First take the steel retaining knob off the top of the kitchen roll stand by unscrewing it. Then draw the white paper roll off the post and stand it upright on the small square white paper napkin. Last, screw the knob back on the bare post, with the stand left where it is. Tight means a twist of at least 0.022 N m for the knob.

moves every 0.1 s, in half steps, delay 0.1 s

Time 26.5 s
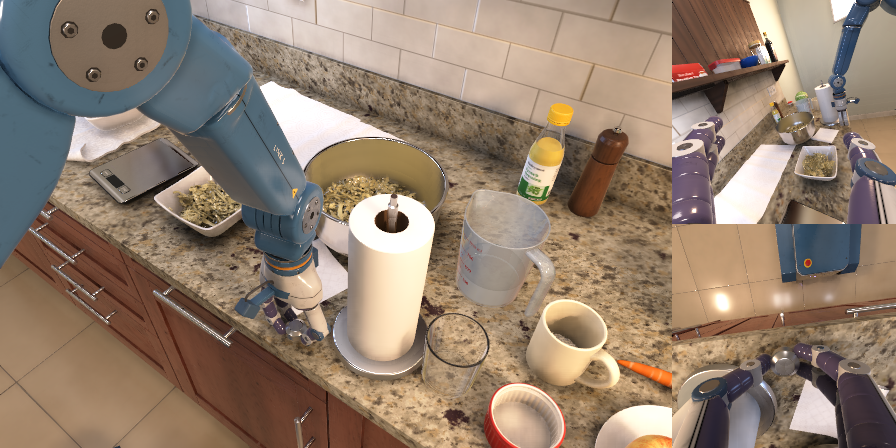C544 R483648350500600500424500565022t500479645i512518646m488519646e459519309 L384569438597506478477540411126t500575645i512426647m488426647e268543393

hold
hold
R500498494
hold
hold
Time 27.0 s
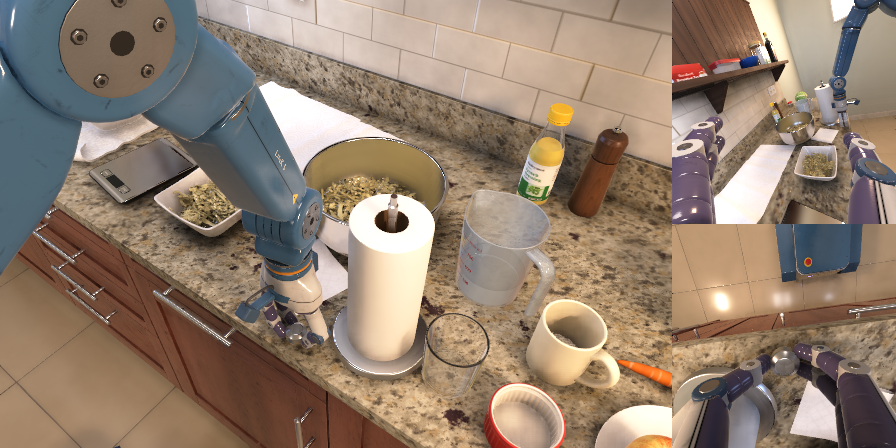C544 R483649350500600500424500565022t500479645i512518646m488519646e460519309 L384569438597506478477540411126t500575645i512426647m488426647e268543393

R500500494
R500504494
R500506494
R500508494
R500510494
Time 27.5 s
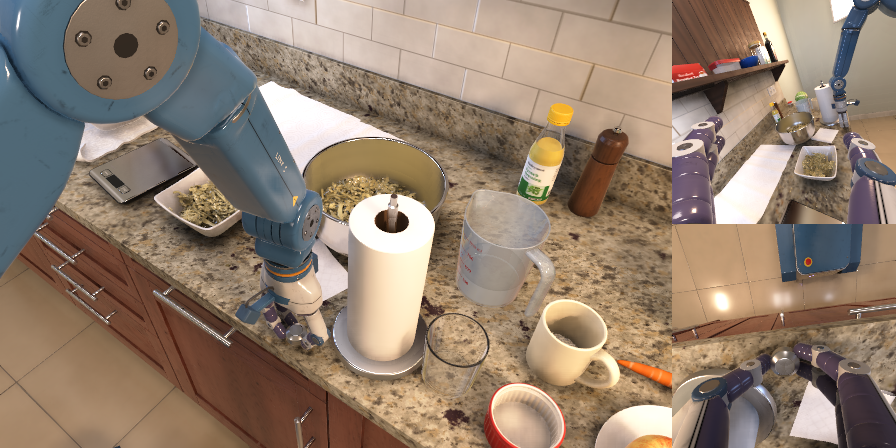C544 R483650350500600500424500565022t500479645i512518646m488519646e460520310 L384569438597506478477540411126t500575645i512426647m488426647e268543393

R500510494
R500496494
R500496494 L486498491
L486498491
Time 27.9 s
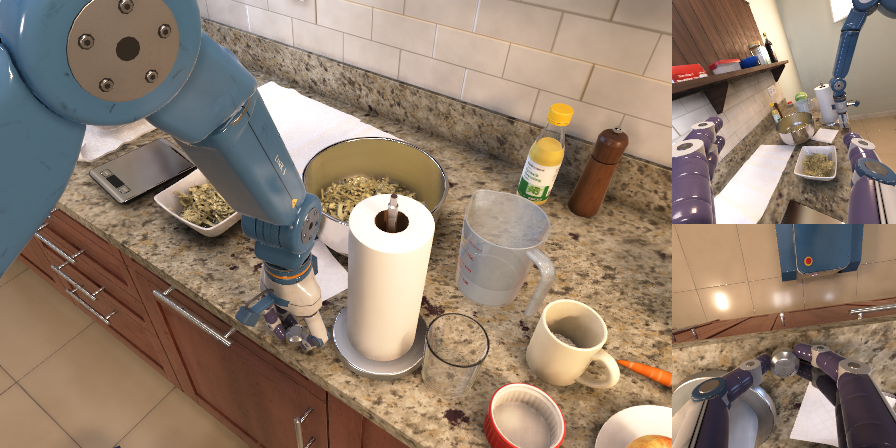C544 R483650350500600500424500565022t500479645i512518646m488519646e460520310 L384569438597506478477540411126t500575645i512426647m488426647e268543393

hold
L481498487
hold
R501498492500502500500t500507498i500495499m500495499
